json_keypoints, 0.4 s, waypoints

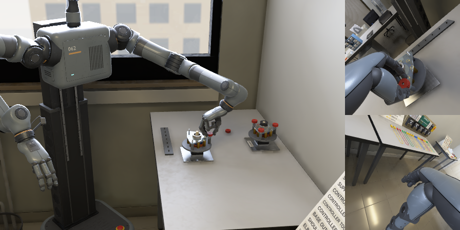R 443 -406 157, 0 0 -100, 100 0 0, 96, tips 17 -13 122, 29 106 123, 6 107 125, -18 107 121. L 559 344 114, 1 -1 -100, 65 76 0, 19, tips 16 -30 123, 25 -66 125, 6 -65 124, -14 -43 57. Base. Camera 1541 -894 883, -64 65 -40, 71 71 1
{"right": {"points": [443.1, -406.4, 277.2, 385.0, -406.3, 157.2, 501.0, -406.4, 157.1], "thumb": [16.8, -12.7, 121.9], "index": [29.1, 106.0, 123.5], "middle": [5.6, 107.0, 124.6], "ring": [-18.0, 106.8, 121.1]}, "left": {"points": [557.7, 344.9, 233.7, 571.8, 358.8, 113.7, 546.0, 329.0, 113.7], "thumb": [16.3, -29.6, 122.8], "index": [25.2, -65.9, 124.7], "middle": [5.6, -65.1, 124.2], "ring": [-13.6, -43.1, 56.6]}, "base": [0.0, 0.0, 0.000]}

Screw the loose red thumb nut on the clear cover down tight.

{"right": {"points": [442.7, -405.5, 277.7, 384.6, -405.4, 157.7, 500.6, -405.4, 157.7], "index": [29.1, 105.9, 123.5]}, "left": {"points": [557.1, 345.4, 234.1, 570.7, 363.2, 114.1, 545.4, 326.6, 114.0], "thumb": [16.2, -26.8, 123.2], "index": [25.3, -69.0, 125.0], "middle": [5.6, -68.1, 124.6], "ring": [-13.5, -43.2, 56.6]}, "base": [0.1, 0.0, 0.000]}
